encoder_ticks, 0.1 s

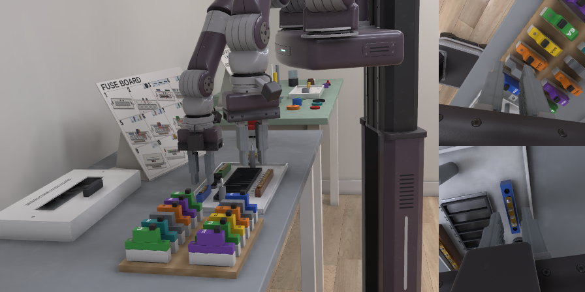R joints -53 87 -4 58 0 39 -20, 376 224 53, 0 0 -100, 95 -30 0, 26. L joints 55 36 31 91 1 22 -138, 283 510 168, 0 0 -100, 99 14 0, 23. Torso joints 850. Base. Camera 378 1518 427, -3 -97 -22, -100 5 -6
1450,3037,2008,2704,2045,2490,1823,26,2679,2461,2399,3080,2057,2299,477,23,850,0,0,2048

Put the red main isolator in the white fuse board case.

1453,2946,2024,2789,2045,2480,1826,26,2679,2461,2399,3081,2057,2299,477,23,850,0,0,2048
